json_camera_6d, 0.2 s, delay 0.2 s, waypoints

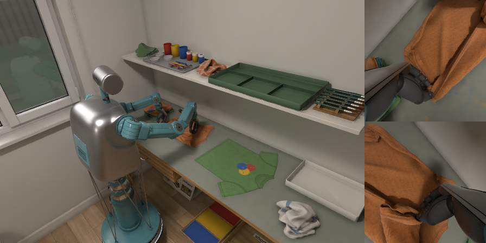R 74 79 1843, -21 96 20, 63 -2 77, 13, tips 15 33 125, 21 61 126, 4 61 125. L -180 18 1991, -32 94 16, -67 -10 -74, 14, tips 15 -32 125, 21 -61 126, 4 -62 126. Base. Camera 1875, -9 -85 -52
{"right": {"position": [0.074, 0.079, 1.843], "rotation": [-0.744, -0.293, 0.600, 0.633, -0.022, 0.774], "gripper": 0.013, "thumb": [0.015, 0.033, 0.125], "index": [0.021, 0.061, 0.126], "middle": [0.004, 0.061, 0.125]}, "left": {"position": [-0.180, 0.018, 1.991], "rotation": [0.675, 0.338, -0.656, -0.667, -0.103, -0.738], "gripper": 0.014, "thumb": [0.015, -0.032, 0.125], "index": [0.021, -0.061, 0.126], "middle": [0.004, -0.062, 0.126]}, "base": [0.000, 0.000, 0.000]}

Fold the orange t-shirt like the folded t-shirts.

{"right": {"position": [0.074, 0.076, 1.844], "rotation": [-0.745, -0.296, 0.598, 0.631, -0.019, 0.776], "gripper": 0.027, "thumb": [0.015, 0.026, 0.125], "index": [0.021, 0.068, 0.125], "middle": [0.004, 0.067, 0.125]}, "left": {"position": [-0.178, 0.015, 1.991], "rotation": [0.676, 0.335, -0.657, -0.668, -0.099, -0.738], "gripper": 0.027, "thumb": [0.015, -0.025, 0.124], "index": [0.021, -0.068, 0.125], "middle": [0.004, -0.068, 0.126]}, "base": [0.000, 0.000, 0.000]}
